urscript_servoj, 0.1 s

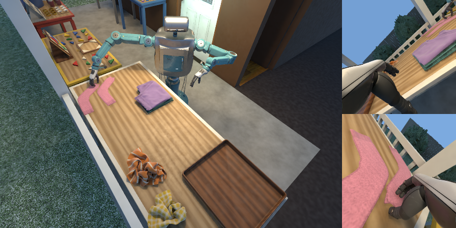R joints 44 97 -64 68 126 -26 -24, 410 -722 817, 3 -1 -100, 94 -34 3, 38, tips 15 21 124, 21 73 125, 5 74 125. L joints 60 74 -41 133 73 -50 17, 478 210 967, 23 -19 -95, -73 62 -30, 96, tips 16 12 123, 21 -106 124, 4 -106 125. Torso joints 213. Base. Camera 1666 47 1970, -64 -2 -77, -7 100 4
servoj([0.7673, 1.6943, -1.1150, 1.1946, 2.1920, -0.4530, -0.4247]) # right
rq_move(155) # right
set_thumb([0.015, 0.021, 0.124]) # right
set_index([0.021, 0.073, 0.125]) # right
set_middle([0.005, 0.074, 0.125]) # right
servoj([1.0468, 1.2987, -0.7076, 2.3260, 1.2801, -0.8755, 0.3018]) # left
rq_move(0) # left
set_thumb([0.016, 0.012, 0.123]) # left
set_index([0.021, -0.106, 0.124]) # left
set_middle([0.004, -0.106, 0.125]) # left
set_torso([0.213])
set_base([0.000, 0.000, 0.0000])

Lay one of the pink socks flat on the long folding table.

servoj([0.7639, 1.6742, -1.1116, 1.1745, 2.1847, -0.4561, -0.4264]) # right
servoj([1.0483, 1.2957, -0.7081, 2.3257, 1.2782, -0.8785, 0.3033]) # left
set_middle([0.004, -0.106, 0.126]) # left
